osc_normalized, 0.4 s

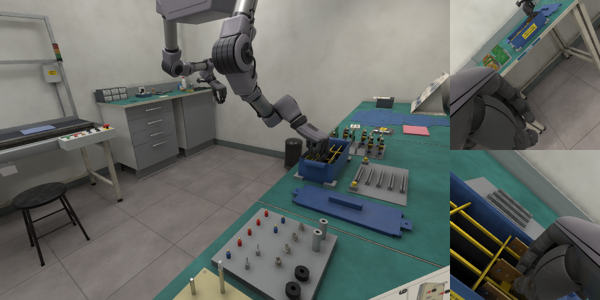R 123 -408 79, -1 -9 -100, 11 -99 9, 0, tips 14 39 124, 21 55 126, 5 54 125, -12 42 56, -28 40 51. L 408 324 196, 5 -9 -99, 10 99 -9, 8, tips 15 -35 124, 21 -58 125, 5 -58 125, -11 -40 66, -27 -38 59. Base. Camera -670 -659 427, 69 62 -36, 65 -76 -6

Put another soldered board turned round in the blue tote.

[0.000, 0.000, 0.000, 0.000, 0.000, 0.000, 0.88, 0.000, -0.011, -0.003, 0.001, 0.015, 0.000, 0.000, 0.018, 0.000, -0.001, -0.007, 0.029, -0.001, -0.007, 0.022, 0.000, 0.000, 0.000, 0.000, 0.000, 0.000, 0.83, 0.000, 0.000, 0.000, 0.000, 0.000, 0.000, 0.000, 0.000, 0.000, 0.000, 0.000, 0.000, 0.000, 0.000, 0.000, 0.000, 0.000, 0.000]
